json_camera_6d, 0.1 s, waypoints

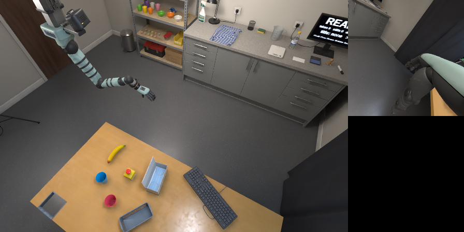R -227 -171 1687, 20 63 75, 94 10 -33, 96, tips 15 -12 123, 26 106 124, 5 106 125, -16 107 122, -40 102 103. Base. Camera 1442, 0 -59 -80
{"arm": {"position": [-0.227, -0.171, 1.687], "rotation": [0.284, -0.770, 0.572, 0.938, 0.100, -0.331], "gripper": 0.096, "thumb": [0.015, -0.012, 0.123], "index": [0.026, 0.106, 0.124], "middle": [0.005, 0.106, 0.125], "ring": [-0.016, 0.107, 0.122], "little": [-0.040, 0.102, 0.103]}, "base": [0.000, 0.000, 0.000]}

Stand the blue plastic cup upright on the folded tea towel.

{"arm": {"position": [-0.227, -0.171, 1.687], "rotation": [0.284, -0.770, 0.572, 0.938, 0.100, -0.331], "gripper": 0.095, "thumb": [0.015, -0.012, 0.123], "index": [0.026, 0.105, 0.124], "middle": [0.005, 0.107, 0.126], "ring": [-0.016, 0.107, 0.122], "little": [-0.040, 0.102, 0.103]}, "base": [0.000, -0.061, -0.002]}
